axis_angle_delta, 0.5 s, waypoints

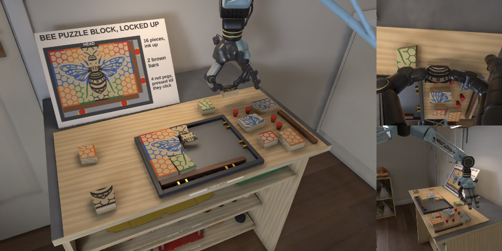R 802 -321 84, -2 -3 -100, -32 -95 3, 43, tips 0 -35 158, 30 98 175, 0 30 160, -30 99 174. Camera 263 371 591, 57 -54 -62, -68 -74 1

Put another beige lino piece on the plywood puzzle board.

position: 0.8 -1.5 -4.8; rotation: -0.32 -0.95 -0.06 0.6; gripper: 2.8; thumb: 0.0 1.5 -0.7; index: 0.0 -0.3 0.1; middle: 0.0 -2.3 -1.1; ring: 0.0 -0.3 0.1
